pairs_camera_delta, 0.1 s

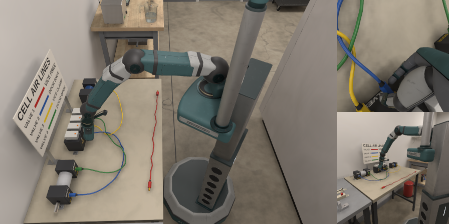R -437 116 1288, -36 6 93, 0 100 -7, 12, tips 15 28 124, 15 66 126, 7 43 73. Base. Camera 1107, 1 -66 -75

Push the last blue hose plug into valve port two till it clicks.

position x=+11 y=+1 z=+5 rotation rx=+0.9 ry=-4.1 rz=-0.4 grip=-1 thumb thumb_x=+0 thumb_y=+0 thumb_z=+1 index index_x=+0 index_y=+0 index_z=+0 middle middle_x=+0 middle_y=+0 middle_z=+1 | base forward=+0 left=+0 turn_left=+0.0
